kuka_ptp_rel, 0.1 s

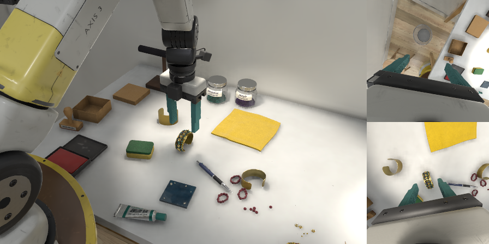R joints 5 40 6 104 -23 35 25, 612 -164 846, 4 -1 -100, -11 -99 0, 61. L joints 13 19 -8 101 -7 57 -8, 540 351 1023, 0 0 -100, 17 -99 0, 110. Camera -65 -533 1402, 71 39 -58, 48 -88 0

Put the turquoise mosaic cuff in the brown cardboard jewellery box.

R: PTP_REL {A1 0.66, A2 0.42, A3 0.64, A4 -0.59, A5 0.05, A6 0.80, A7 -1.55}
R: GRIP(57.1)
